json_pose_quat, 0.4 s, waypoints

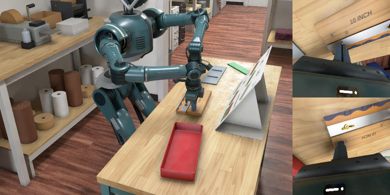R 516 -240 38, -4 26 -97, -16 95 26, 0. L 443 -71 50, 0 0 -100, -46 -89 0, 2. Base. Camera 991 -1452 760, -46 76 -46, 86 50 -3
{"right": {"position": [0.516, -0.240, 0.038], "rotation": [0.010, 0.080, -0.988, -0.131], "gripper": 0.000}, "left": {"position": [0.443, -0.071, 0.050], "rotation": [0.001, 0.972, -0.235, 0.001], "gripper": 0.002}, "base": [0.000, 0.000, 0.000]}

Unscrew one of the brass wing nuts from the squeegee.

{"right": {"position": [0.516, -0.241, 0.035], "rotation": [0.011, 0.079, -0.988, -0.130]}, "left": {"position": [0.443, -0.071, 0.052], "rotation": [0.000, 0.983, 0.185, 0.002], "gripper": 0.000}}
